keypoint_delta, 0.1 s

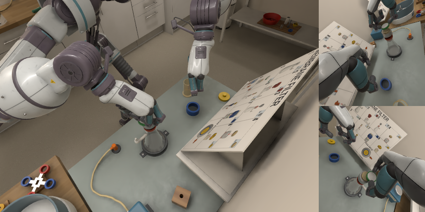R -93 470 289, -1 100 0, 92 0 -39, 20, tips 25 30 133, 25 85 136, 8 56 81. L 85 501 450, 0 100 0, 10 0 100, 25, tips 24 -27 133, 25 -90 135, 9 -55 93. Camera 1525, -7 80 59, 100 9 0

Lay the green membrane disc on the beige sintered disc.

R508506511515500495488500507t500503499i500495499m500500500 L500500500500501505500500496i500499500m500500499
